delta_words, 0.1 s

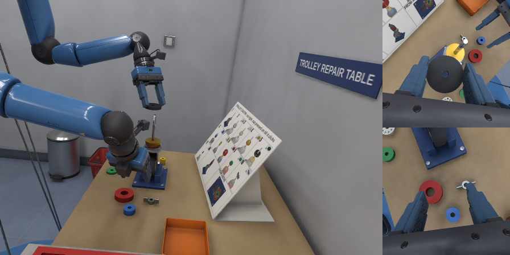R -113 393 671, 12 82 56, 98 0 -21, 62. L -100 228 870, 35 82 -46, -79 0 -61, 54. Base. Camera 499, 4 33 94, 99 -12 0

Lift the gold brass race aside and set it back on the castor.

R right 5 up 39 away 25 tipaway 0 L left 9 down 32 away 37 tipaway 0 close 9 B500500500
